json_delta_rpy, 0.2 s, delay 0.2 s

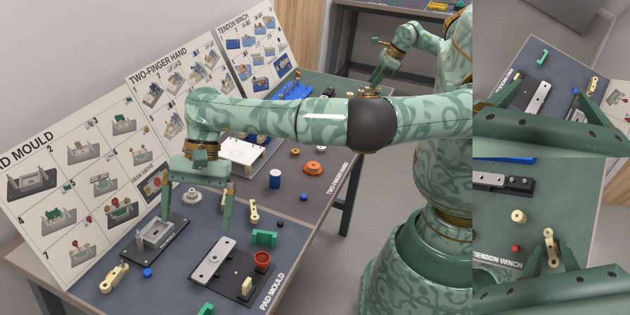R 299 -478 843, 42 9 -90, 22 -98 0, 34. L 588 523 967, -5 47 -88, 99 11 0, 110. Base. Camera 328 1056 1539, 26 -77 -58, -95 -32 0

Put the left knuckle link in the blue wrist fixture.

{"right": {"position": {"x": -0.4, "y": 0.1, "z": -4.6}}}
